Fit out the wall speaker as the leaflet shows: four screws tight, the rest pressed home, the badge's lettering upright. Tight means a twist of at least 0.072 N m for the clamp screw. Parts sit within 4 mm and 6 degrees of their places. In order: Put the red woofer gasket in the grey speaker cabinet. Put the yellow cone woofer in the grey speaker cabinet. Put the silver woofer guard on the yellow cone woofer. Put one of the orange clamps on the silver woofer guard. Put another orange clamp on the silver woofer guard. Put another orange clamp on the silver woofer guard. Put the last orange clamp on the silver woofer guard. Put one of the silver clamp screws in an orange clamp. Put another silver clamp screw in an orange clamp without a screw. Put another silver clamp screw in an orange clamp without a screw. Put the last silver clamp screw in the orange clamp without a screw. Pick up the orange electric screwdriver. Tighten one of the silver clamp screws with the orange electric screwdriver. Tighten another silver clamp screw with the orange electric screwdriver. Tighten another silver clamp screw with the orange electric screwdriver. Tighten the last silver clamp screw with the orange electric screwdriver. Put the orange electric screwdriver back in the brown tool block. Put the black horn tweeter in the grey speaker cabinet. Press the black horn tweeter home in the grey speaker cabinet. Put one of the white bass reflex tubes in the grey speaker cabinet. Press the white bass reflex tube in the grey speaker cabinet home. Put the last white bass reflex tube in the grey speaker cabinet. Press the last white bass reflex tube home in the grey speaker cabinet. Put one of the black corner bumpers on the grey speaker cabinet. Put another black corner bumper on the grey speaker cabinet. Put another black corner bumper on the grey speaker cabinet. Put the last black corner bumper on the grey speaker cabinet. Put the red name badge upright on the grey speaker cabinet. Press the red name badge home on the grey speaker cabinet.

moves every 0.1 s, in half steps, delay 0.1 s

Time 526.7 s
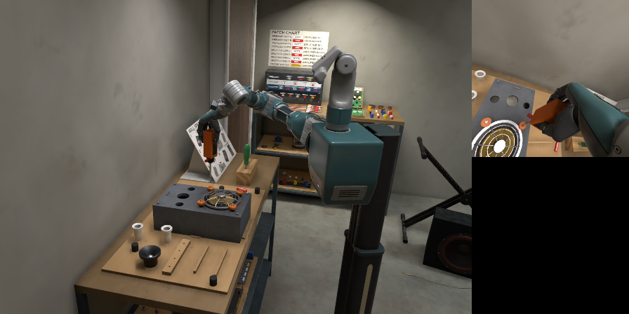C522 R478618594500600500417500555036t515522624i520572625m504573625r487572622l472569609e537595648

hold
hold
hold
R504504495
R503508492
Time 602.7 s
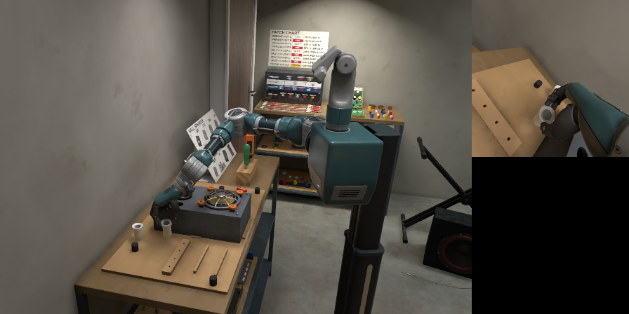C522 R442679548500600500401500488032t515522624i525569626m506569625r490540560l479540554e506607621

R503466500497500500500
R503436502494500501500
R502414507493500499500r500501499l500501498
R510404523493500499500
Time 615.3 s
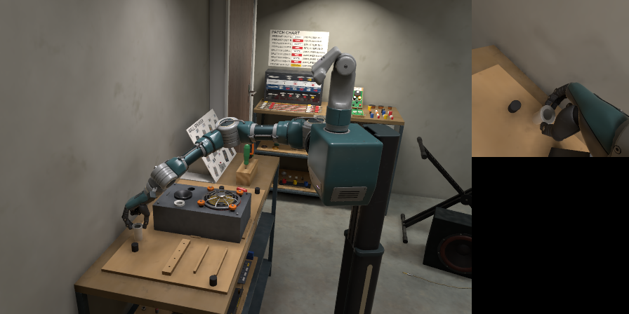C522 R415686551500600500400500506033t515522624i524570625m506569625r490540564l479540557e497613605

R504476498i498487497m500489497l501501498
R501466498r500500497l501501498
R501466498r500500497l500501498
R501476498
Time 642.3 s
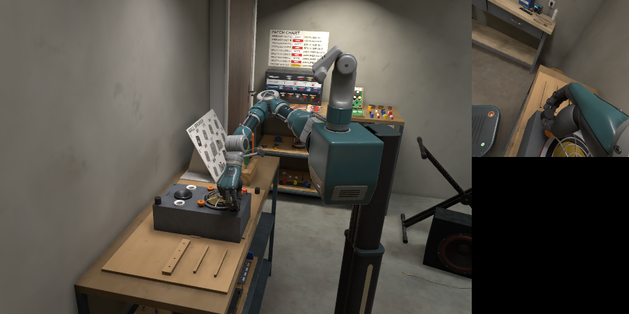C522 R505664552516598493460500408016t515529624i524560626m506561625r490543556l478542551e539594649

hold
hold
R504508498
R505514497
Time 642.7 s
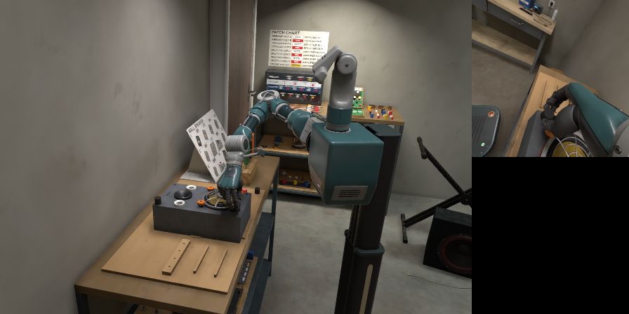C522 R505664552516598493460500408016t515529624i524560626m506561625r490543556l478542551e539594649

R505518497e502514504
R505518497e500518500
Re505516504
R502504497
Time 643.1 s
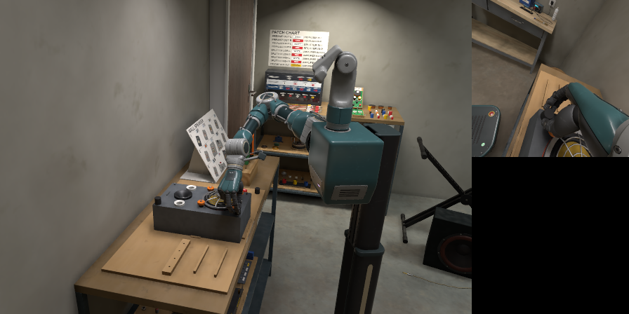C522 R506667552516598493460500408016t515529624i524560626m506561625r490543556l478542551e538596649

hold
hold
R502506497
R502512497
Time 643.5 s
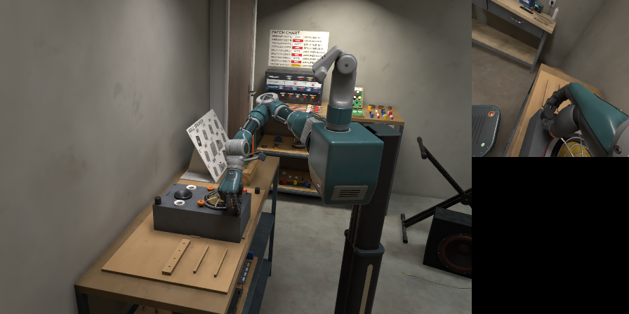C522 R506667552516598493460500408016t515529624i524560626m506561625r490543556l478542551e538597649

R502516497
R504516498
Rt501519494i499490497
R504514498
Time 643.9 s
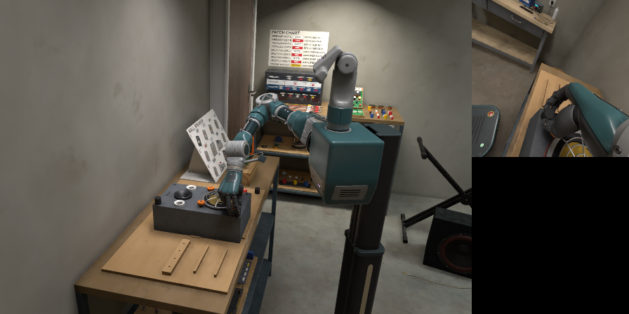C522 R506669552516599493460499408015t515529624i524559626m506560625r490543556l478542551e538597649

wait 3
R504508498
R504506498t501514496i498494498m500495499
R504506498t500505499i499498499m500498499
Rt500499500i500501500m500501500
Rt500499500i500501500
Rt500498500i500502500m500502500
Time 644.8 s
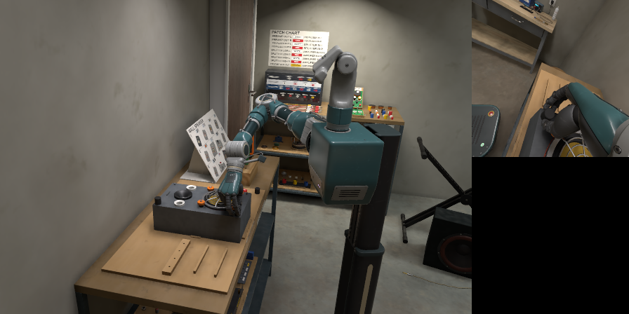C522 R506669552516598493460500408018t515527624i525560626m506561625r490543556l478542551e538598649

Rt500498500i500502500m500502500
Rt500497500i500504500m500504500
hold
Rt501500500i500503500r500499501l500499501
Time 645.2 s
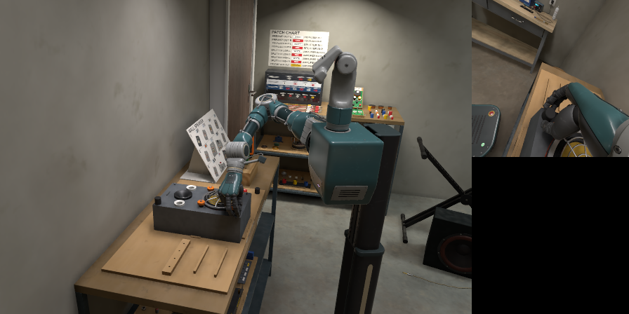C522 R506670552516598493460500408024t514525624i525563626m506564625r490543556l478542551e538598649

Rt501502500i499504500m500502500r500500503
R502496497r500498506l501498505
R503484500500496500500t500502500r500499503l501499503
R503468502500490503500t500498500i500503500m500503501r500497504l501499506
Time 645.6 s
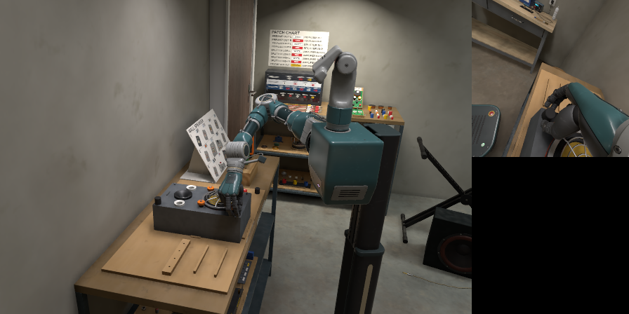C522 R506669552516598493461500408026t515526624i524567626m507567625r490541561l478540555e538597649

R506448515502482504500t500493500i500507500m500508501r500499505
R511438534502474504500m500507500l500499504
R520454565502468504500r500500502l500500502
R527480592501464506500r500500501
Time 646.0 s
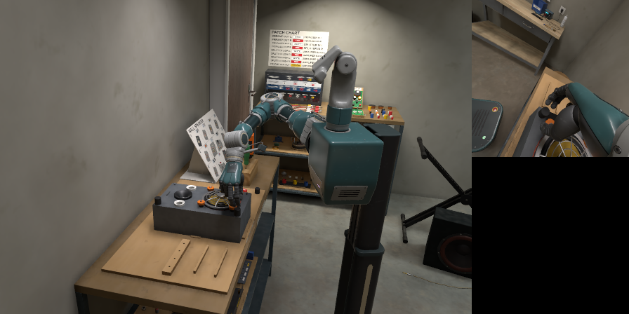C522 R507659557514599496473500404038t515520624i524573626m507573625r490540565l478539559e543597651

R531504609501464506500
R532514614502466504500
R533520613502468504500
R533522613502468504500
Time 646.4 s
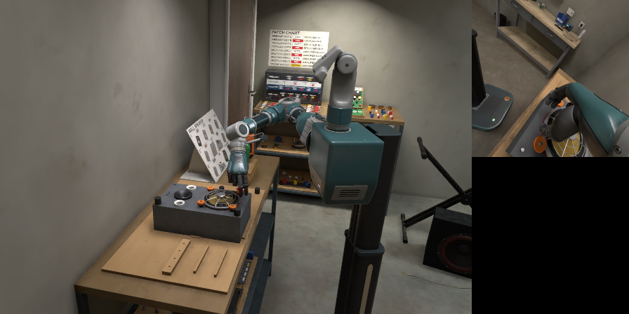C522 R513660582510599499500499400040t515519624i524574626m507574625r490540566l478539559e567603657

R532526614502468504500e580528502
R531526616502468504500e570528499
R529524615500468503500e558522497
R531522616500468503500e549516496
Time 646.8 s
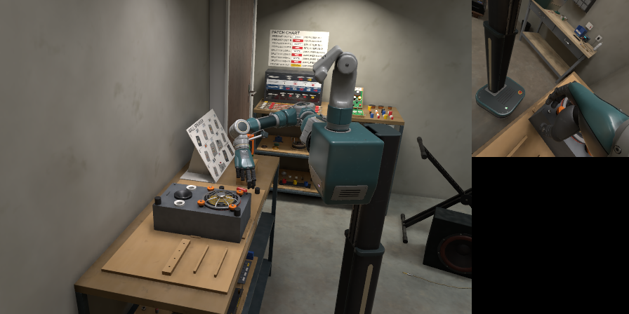C522 R519664602507600501519499402040t515519624i524574626m507574625r490540566l478539559e579607658

R530522618500468503500
R531524619502468504500
R531524619502468504500
R532528617500468503500e518508496
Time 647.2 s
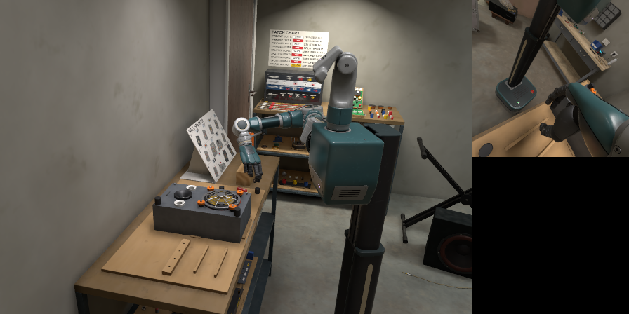C522 R524669625503600500540499408040t515519624i524574626m507574625r490540566l478539559e587610657

R530542608500470503500e507506498
R527556592500472503500e496488502
R521570567502480501500e481476505
R513572541502488501500
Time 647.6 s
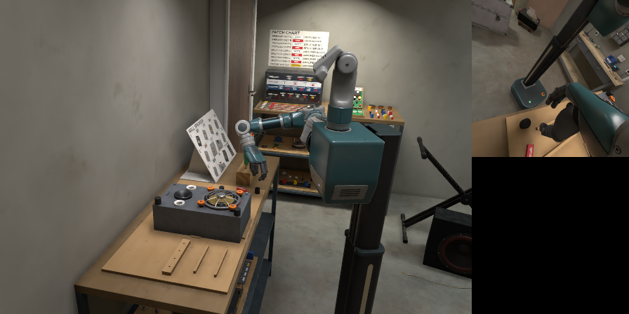C522 R530678645500600499557499418040t515519624i524574626m507574625r490540566l478539559e590610656

R506558518
R505538504
R501518498
hold
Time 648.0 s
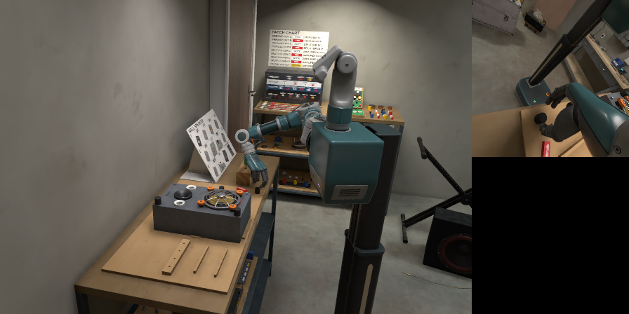C522 R531689649500600499560499420040t515519624i524574626m507574625r490540566l478539559e586607657

R501498498
hold
hold
hold
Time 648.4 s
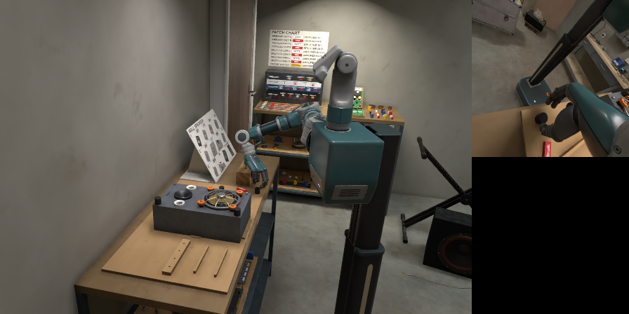C522 R531688649500600500560500420040t515519624i524574626m507574625r490540566l478539559e586607657

R497508498
R495516496
R495526496
R498530496
R500526497
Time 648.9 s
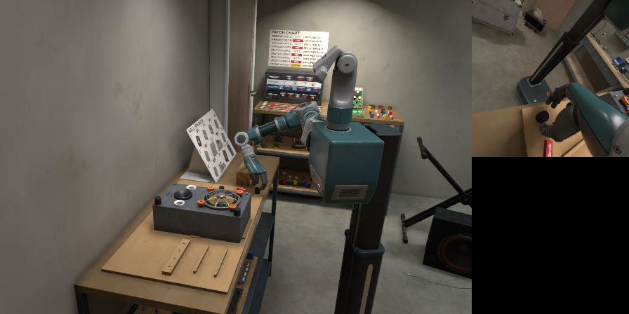C522 R530691649500600500560500420040t515519624i524574626m507574625r490540566l478539559e583607657

R501518498
R501508498
hold
hold
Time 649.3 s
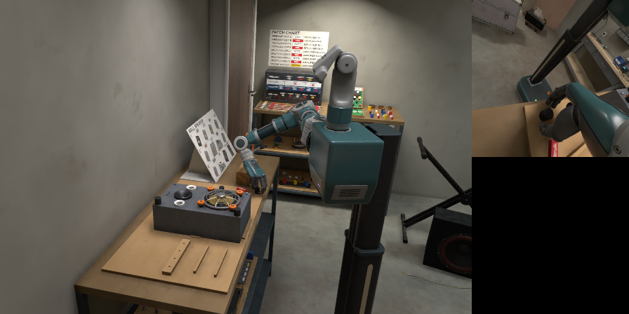C522 R530696649500600500560500420040t515519624i524574626m507574625r490540566l478539559e580606658

Rt500503500i500495499m500498500
Rt500505500i500493499m500496500
Rt500505500i500494500m500496500
Rt500505500i500496500m500496500
Rt500504500i500496500m500496500
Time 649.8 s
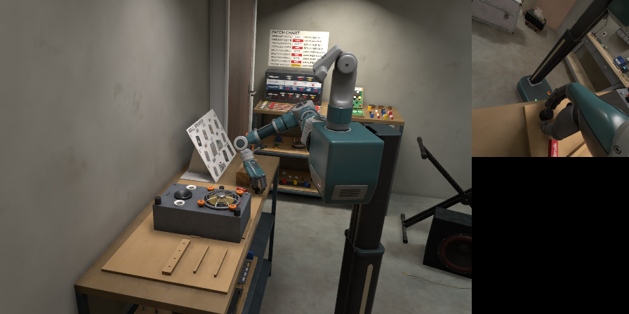C522 R530696649500600500560500420030t515524624i524568625m507570625r490540566l478539559e580606658

Rt500504500i500495500m500496500
Rt500504500i500495500m500496500
Rt500504500i500495500m500496500
Rt500502500i500495500m500496500
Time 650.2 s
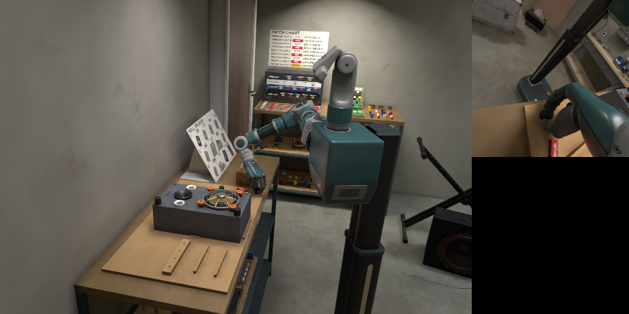C522 R530696649500600500560500420021t515528624i524563625m506566625r490540566l478539559e580606658

Rt500499500i499500500m500496500
R502496497m500496501e493490502
R502486497m500495500e500494500
R502474497m500495500
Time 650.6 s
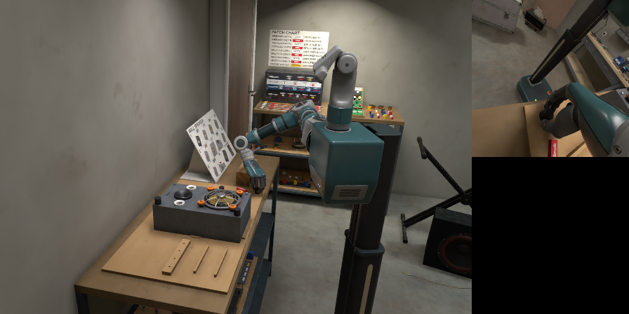C522 R530695649500600500560500420020t515527625i523562626m506561626r490540566l478539559e580606658

R500466497t500503499i500498499m500499499
R502470497t500509498i500496499m500498499r500500499l501500499
R501482498t501514497i500494499m499496498r500500497l501500497
Rt501514497i499494499m499494498
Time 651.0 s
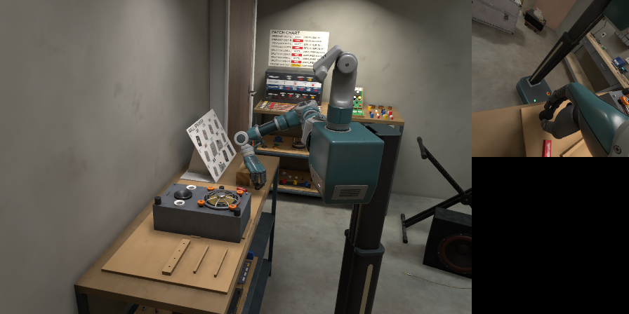C522 R530690649500600500560500420018t515528624i524561625m507560626r490540565l479539559e583606657

Ri499494498m499493497r500500497
R500498497i499493498m500493497r500500497l501500498
Rl501501498
R499494489r500500497l500501498
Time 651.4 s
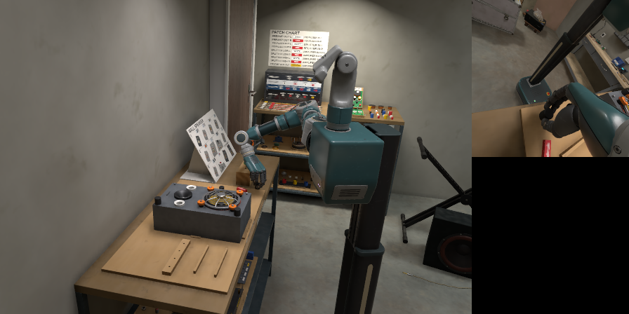C522 R530689649500600500560500420016t515529624i524561625m506559625r490540562l479539556e584606657

R496488479501502498500r500501497l500500498
R489478459501506498500
R484466436500512497500r500501497l500501498
R477454416497514498500
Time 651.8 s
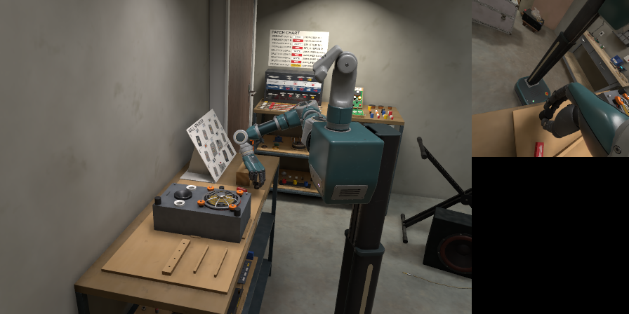C522 R528686643501600500557500418016t515529624i524561626m506559625r490541559l479540553e584605657

R476448405497516498500
R474448398497516498500t501514496i498493497r500501499l500501499
R473448395498518496500t501516495i498492497m500492497l500501499e482504501
R473446395498518496500t501518495i498491497r500501499
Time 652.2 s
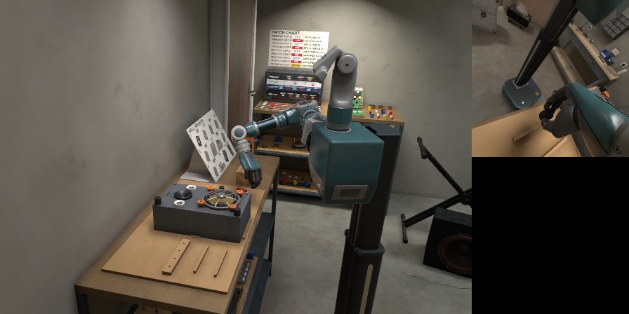C522 R523677625503600499548497412016t515529624i524561625m506559625r490542557l478542552e583605657

R475444399497518498500m499492496r499501499
R479446404497516498500
R479452407497516498500m499491496
R482462417497514498500
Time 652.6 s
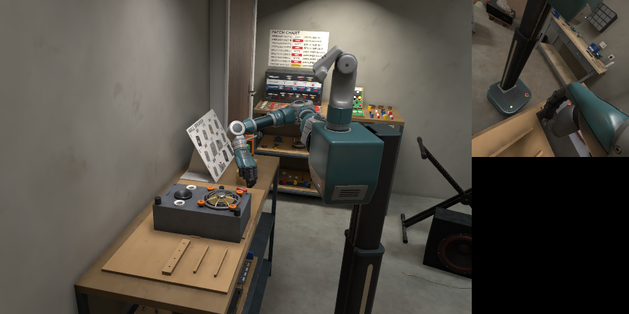C522 R518666605505600497537495407016t515529624i523561625m506559625r490542556l478542551e577605658

R485474432497512498500
R490490454497510500500
R497508475497508500500t501516495i499492497m500493497r500501500
R502516491t501514496
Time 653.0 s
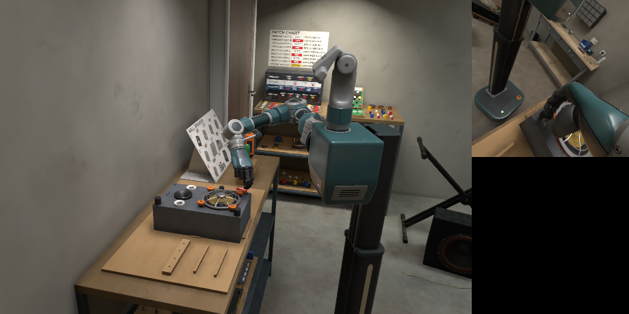C522 R515662593506600495530494405016t515529624i523561625m506559625r490543556l478542551e570603658

Rt501512497i499493498m500494498
hold
hold
R502504497
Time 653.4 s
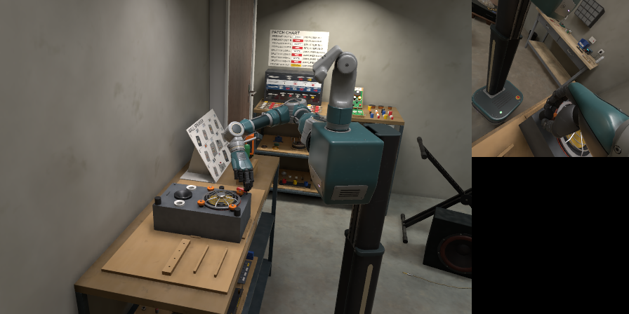C522 R515664592506600495529493404016t515529625i524561625m506559626r490543556l478542551e570603658

R503510500
R503516500
R503514500
hold
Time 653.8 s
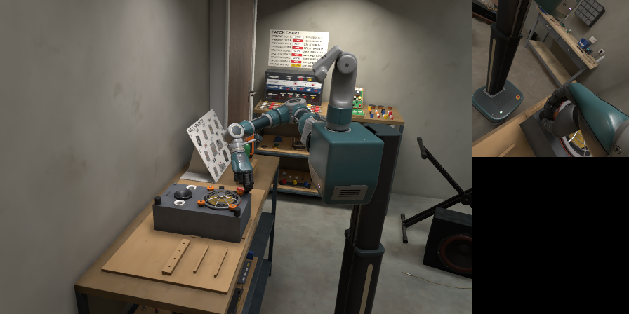C522 R515666593506600494529493404016t515529625i524560625m506559626r490543556l478542551e569603658

R502502497
hold
hold
hold
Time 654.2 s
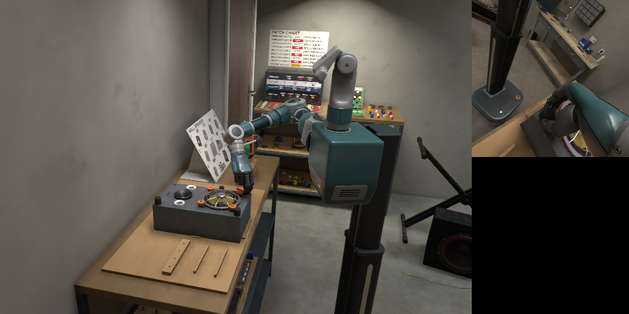C522 R515667592506600494529493404016t515529625i524560625m506559626r490543556l478542551e569603658

R501504498
R503510500
R503514500
R503512500
Rt502513496
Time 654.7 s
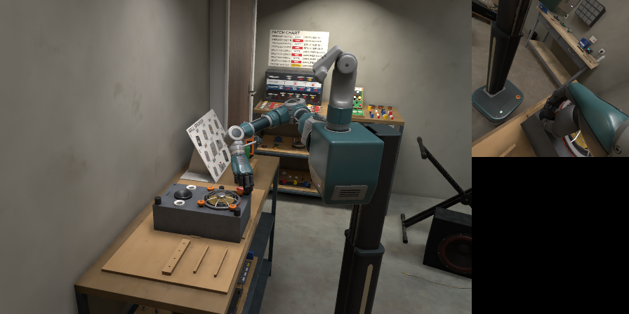C522 R515668593506600494529493404016t515529624i524561625m506559626r490543556l478542551e569603658

R502508501t502515496i498492497m500493497
Rt502517495i498491496m500492496
Ri498490496
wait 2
R502504501
R500500500t501513497i499492498m499494498
Rt500504499i500497499m500498499
R500500500t500499500i500501500m500501500
Rt500498500
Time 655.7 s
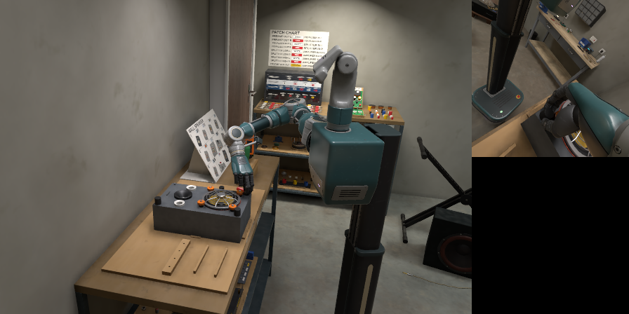C522 R515668593506600494529493404017t515530624i524562625m507561626r490543556l478542551e569603658

Rt500498500i499501500m500501500
Rt500497500i499502500m500502500
Rt500497500i500503500m500503500
Rt500498500i500503499m500503499
hold
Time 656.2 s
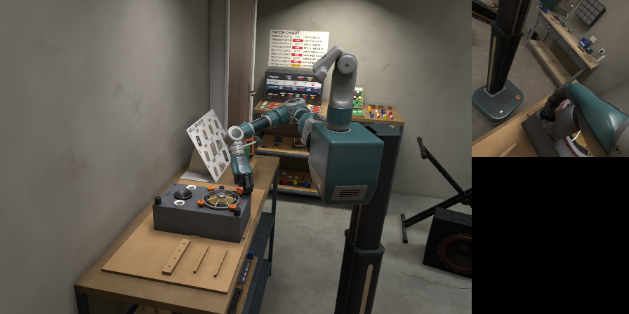C522 R515668593506600494529493404024t515526624i523566625m507564626r490543556l478542551e569603658

Ri500501500m500503500r500499502l500499501
R502496497r500498503l500498503
R502486497502506501500r500498507l501498506
R502472501502514501500t500497500i500503500m500504500r500500505l501499503
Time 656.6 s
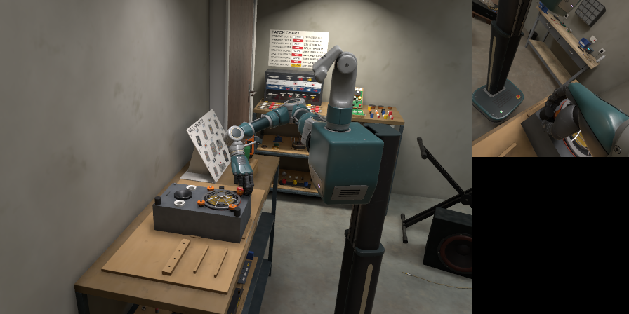C522 R515668593506600494529493404027t515525624i523567625m507567625r490542558l478541553e569603658

R497454510502528501500t500494500i500507500m500507500r500499503
R493444522502540501500r500500502l500500502e560516499
R481456544502548501500r500500502l500500502e567520499
R472478565502550501500r500500502e557516496
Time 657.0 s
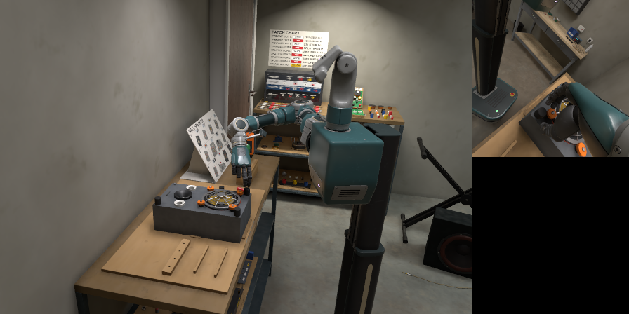C522 R513659596504600495508494400038t515520624i523573625m507574625r490541563l478540557e577605658

R459504585503550500500r500500502l500500502e544512496
R454520594504548501500
R453530598503548502500r500499501
R458532599504548501500r500499501l501499501
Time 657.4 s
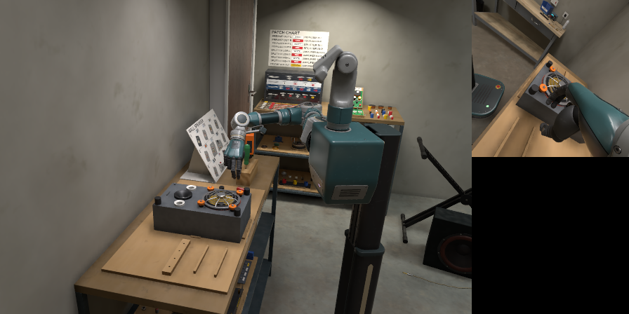C522 R505660614502600495474496404040t515520624i523574625m507574625r490541565l478540559e586607657

R457530596504548501500
R456530595504546501500
R453534595504548501500
R453538592504548501500e486502502
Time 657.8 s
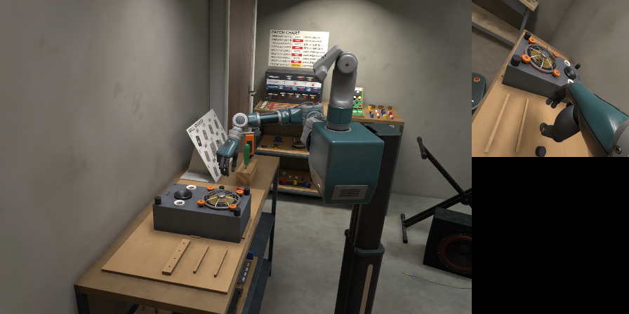C522 R496667634500600496444497417040t515519624i523574625m507574625r490540566l479539560e587607657

R461550579504550501500
R470562563504548501500
R482568539504544501500
R491566518504536501500
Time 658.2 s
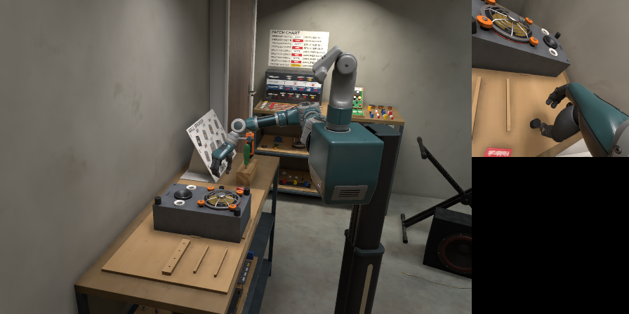C522 R489678650500600498419499441040t515519624i523574625m507574625r490540566l479539560e585607657

R499552504503526500500
R503534500502516501500
R504516498
hold
